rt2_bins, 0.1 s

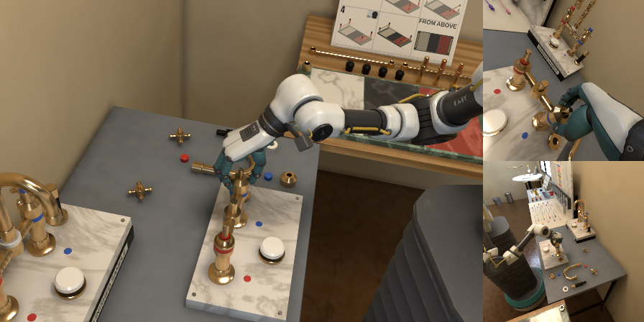R 405 -331 158, 0 0 -100, 99 15 0, 33, tips 16 21 124, 24 70 125, 6 69 125, -10 43 56, -22 42 51. Base. Camera 531 430 938, -12 -72 -69, -99 8 8

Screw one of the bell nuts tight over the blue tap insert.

0 128 128 128 128 128 128 207 128 128 128 128 128 128 128 128 128 128 128 128 128 128 128 128 128 128
